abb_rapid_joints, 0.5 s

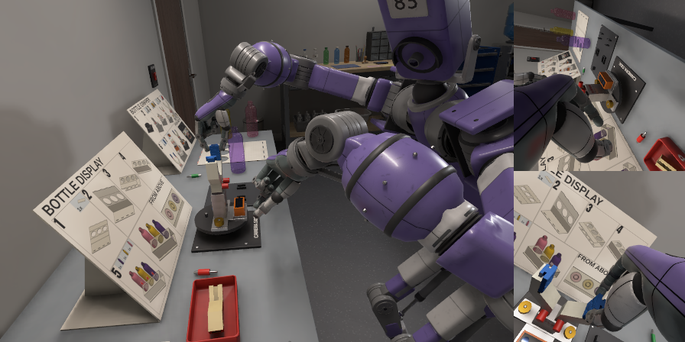R joints 138 28 -87 89 -106 82 -117, 609 -50 1083, 0 4 -100, 100 1 0, 11, tips 15 29 125, 15 66 125, 7 45 63, -10 43 56. L joints 93 68 -42 125 87 -64 -52, 507 189 1037, 67 7 -74, -1 100 9, 11, tips 15 -28 124, 15 -66 125, 6 -44 74, -10 -40 66. Torso joints 363. Base. Camera 504 721 1354, 0 -91 -41, -100 3 -7
T_ROB_R: MoveAbsJ [138.5,27.6,-86.7,89.0,-106.4,82.2,-117.4], vmax, fine, tool0;
T_ROB_R: g_MoveTo 10.9;
T_ROB_R: Set_thumb [15.2,29.4,124.8];
T_ROB_R: Set_index [14.9,65.9,124.9];
T_ROB_R: Set_middle [6.8,44.6,62.9];
T_ROB_R: Set_ring [-10.1,43.2,55.7];
T_ROB_L: MoveAbsJ [93.5,67.7,-41.9,125.1,86.9,-64.4,-52.0], vmax, fine, tool0;
T_ROB_L: g_MoveTo 11.3;
T_ROB_L: Set_thumb [14.9,-28.5,124.0];
T_ROB_L: Set_index [15.3,-65.9,125.3];
T_ROB_L: Set_middle [6.4,-43.7,74.0];
T_ROB_L: Set_ring [-9.9,-40.1,65.7];
Set_torso [362.7];
Set_base [0.0,0.0,0.0];

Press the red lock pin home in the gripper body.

T_ROB_R: g_MoveTo 24.1;
T_ROB_R: Set_thumb [15.2,19.8,123.8];
T_ROB_R: Set_index [15.0,73.9,124.9];
T_ROB_R: Set_middle [6.8,44.5,69.2];
T_ROB_R: Set_ring [-10.1,40.6,62.3];
T_ROB_L: g_MoveTo 11.2;
T_ROB_L: Set_thumb [15.0,-28.7,124.3];
T_ROB_L: Set_index [15.2,-65.2,125.2];
T_ROB_L: Set_middle [6.4,-44.0,74.1];
T_ROB_L: Set_ring [-9.9,-40.2,65.3];
Set_base [-0.1,0.0,0.0];
